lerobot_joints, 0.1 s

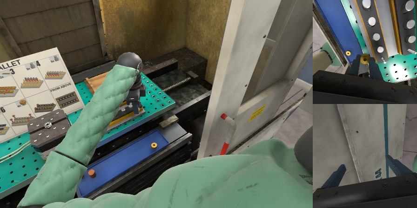R joints -28 53 -54 113 -69 -50 16, 240 -276 724, 81 8 -58, -57 -10 -81, 110. L joints 34 40 -47 113 53 -104 113, 658 199 1022, 0 0 -100, 87 -49 0, 24. Torso joints 931. Base. Camera 135 370 1568, 64 -32 -70, -49 -87 -4
{"right_j1.pos": -28.3, "right_j2.pos": 52.6, "right_j3.pos": -54.3, "right_j4.pos": 113.0, "right_j5.pos": -68.6, "right_j6.pos": -50.4, "right_j7.pos": 16.3, "right_grip.pos": 100, "left_j1.pos": 34.0, "left_j2.pos": 40.2, "left_j3.pos": -47.4, "left_j4.pos": 113.2, "left_j5.pos": 52.6, "left_j6.pos": -103.6, "left_j7.pos": 113.3, "left_grip.pos": 22, "t1.pos": 931.0, "forward.pos": 0.0, "left.pos": 0.0, "turn_left.pos": 0.0}

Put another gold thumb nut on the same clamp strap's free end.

{"right_j1.pos": -28.3, "right_j2.pos": 52.6, "right_j3.pos": -54.3, "right_j4.pos": 113.0, "right_j5.pos": -68.7, "right_j6.pos": -50.4, "right_j7.pos": 16.3, "right_grip.pos": 100, "left_j1.pos": 38.0, "left_j2.pos": 37.8, "left_j3.pos": -47.3, "left_j4.pos": 109.1, "left_j5.pos": 53.9, "left_j6.pos": -105.3, "left_j7.pos": 136.3, "left_grip.pos": 0, "t1.pos": 930.8, "forward.pos": 0.0, "left.pos": 0.0, "turn_left.pos": 0.0}
